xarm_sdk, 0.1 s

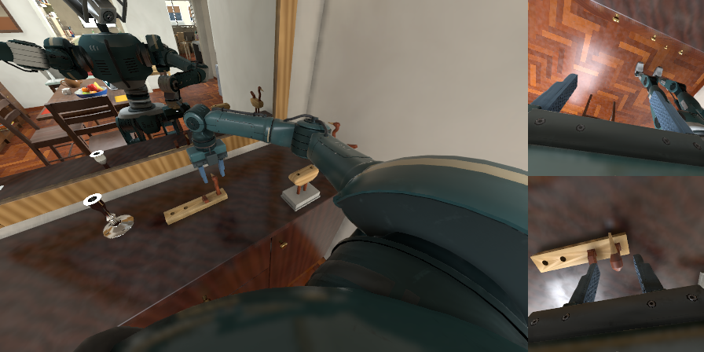R 556 -220 113, -1 0 -100, -13 -99 0, 52. L 289 499 280, 0 0 -100, 0 -100 0, 110. Base. Head -41 42. Camera 93 -54 525, 56 -48 -67, -65 -76 0
right.set_servo_cartesian([555.9, -219.8, 113.4, 179.8, 0.3, -7.5])
right.set_gripper_position(399)
left.set_servo_cartesian([288.5, 499.4, 279.7, -179.9, -0.1, 0.0])
left.set_gripper_position(850)
base.move(0.0, 0.0, 0.0)
head.move(-40.6, 42.0)

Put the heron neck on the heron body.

right.set_servo_cartesian([556.2, -220.3, 80.9, 179.9, 0.2, -7.7])
left.set_servo_cartesian([288.6, 499.4, 279.6, -180.0, -0.1, 0.0])
